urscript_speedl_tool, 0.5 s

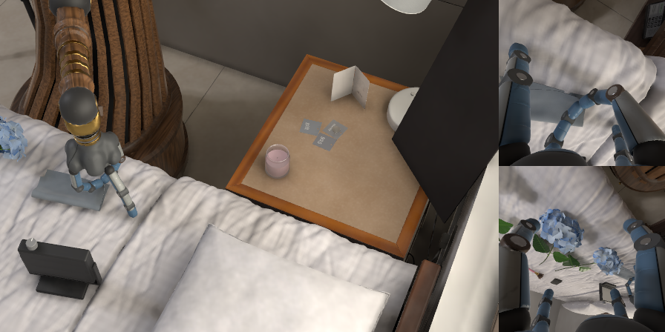R -787 1232 1241, 2 91 -42, 90 -20 -39, 195, tips 0 -110 179, 109 0 179, 0 109 179, -109 0 179. L -374 1409 995, 0 100 0, 72 0 69, 0, tips 0 7 162, 128 0 172, 1 -9 163, -115 0 177. Camera 1507, -1 80 60, 100 1 0

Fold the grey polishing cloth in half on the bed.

speedl(in_tool([0.000, 0.000, 0.000, 0.00, 0.00, 0.00]), a=5) # right
rq_move(0) # right
set_thumb([0.000, 0.000, 0.000]) # right
set_index([0.000, 0.000, 0.000]) # right
set_middle([0.000, 0.000, 0.000]) # right
set_ring([0.000, 0.000, 0.000]) # right
speedl(in_tool([-0.017, 0.017, 0.000, 0.00, 0.00, 0.00]), a=5) # left
rq_move(255) # left
set_thumb([0.000, 0.000, 0.000]) # left
set_index([0.000, 0.000, 0.000]) # left
set_middle([0.000, 0.000, 0.000]) # left
set_ring([0.000, 0.000, 0.000]) # left
